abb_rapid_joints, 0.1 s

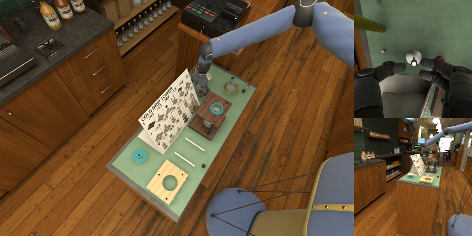R joints 88 40 -124 80 -55 4 -48, 832 -387 897, 0 0 -100, -100 0 0, 29, tips 0 -26 159, 15 25 160, -15 25 160. Torso joints 928. Base. Camera 583 354 1910, 21 -43 -88, -83 -56 8
MoveAbsJ [88.3,39.6,-123.8,79.6,-55.2,4.2,-47.8], vmax, fine, tool0;
g_MoveTo 28.7;
Set_thumb [0.0,-26.3,158.7];
Set_index [15.2,24.9,160.0];
Set_middle [-15.2,24.8,160.0];
Set_torso [927.8];
Set_base [0.0,0.0,0.0];

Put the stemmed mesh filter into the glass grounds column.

MoveAbsJ [88.0,39.6,-123.8,79.7,-54.9,3.8,-47.8], vmax, fine, tool0;
g_MoveTo 28.2;
Set_thumb [0.0,-25.6,158.5];
Set_index [15.2,24.5,159.9];
Set_middle [-15.2,24.5,159.9];
